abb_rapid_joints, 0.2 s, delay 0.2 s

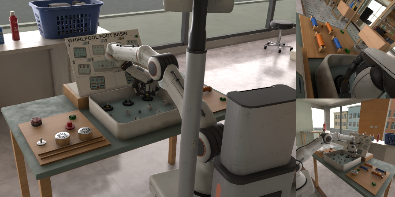R joints -12 52 50 -86 140 79, 689 -8 23, -6 -11 -99, -55 -82 13, 1, tips 25 50 154, 26 80 157, 9 64 89, -14 61 79, -31 59 72. Torso joints 347. Base. Camera -795 582 754, 84 -34 -42, -36 -93 2
MoveAbsJ [-11.5,52.3,49.8,-86.0,140.3,79.5], vmax, fine, tool0;
g_MoveTo 1.2;
Set_thumb [24.9,49.7,153.8];
Set_index [26.0,80.4,156.8];
Set_middle [9.3,64.2,89.0];
Set_ring [-14.1,60.9,79.5];
Set_little [-31.1,59.3,72.0];
Set_torso [347.0];
Set_base [0.0,0.0,0.0];

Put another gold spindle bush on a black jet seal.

MoveAbsJ [-11.5,52.1,49.8,-86.2,140.6,79.1], vmax, fine, tool0;
g_MoveTo 2.8;
Set_thumb [24.9,48.5,153.9];
Set_index [25.8,81.6,157.0];
Set_middle [9.3,64.2,89.1];
Set_ring [-14.5,60.5,79.6];
Set_little [-30.4,58.9,72.5];
